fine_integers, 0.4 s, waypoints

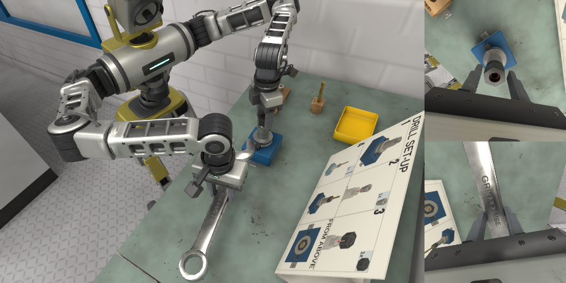R 537 -135 150, 0 -1 -100, -90 -45 0, 37. L 437 130 149, 0 0 -100, 90 -45 0, 51. Base. Camera 807 -340 713, -55 39 -74, 66 74 -9
53656,-13533,15011,26676,-16525,86,3745,43696,13013,14947,26704,16529,18,5076,0,0,0

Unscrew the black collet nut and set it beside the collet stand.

53609,-13527,15270,26683,-16536,76,2746,43606,13083,14877,31309,2445,15,5076,-3,0,-2
